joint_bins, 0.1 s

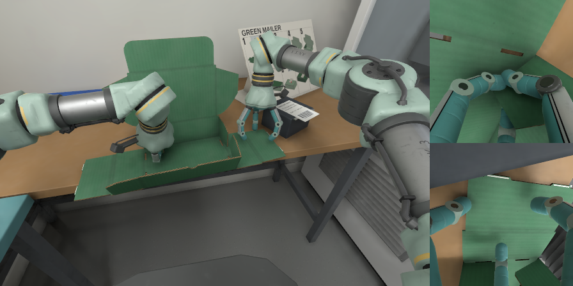R joints 104 23 -106 50 -109 122 -3, 602 -231 24, -19 4 -98, -96 22 20, 78, tips 0 -48 146, 40 23 146, -40 23 147. L joints 98 20 -91 99 -144 113 99, 569 75 13, 40 12 -91, 47 83 31, 1, tips 0 8 145, -1 -2 141, -14 5 147. Torso joints 172. Base. Camera 110 -14 400, 77 -13 -62, -17 -99 0

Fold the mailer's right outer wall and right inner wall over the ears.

128 130 129 133 128 127 132 139 128 128 128 128 128 128 128 128 128 128 128 128 128 128 128 128 43 128 128 128 128 128 128 128 128 128 128 128 128 128
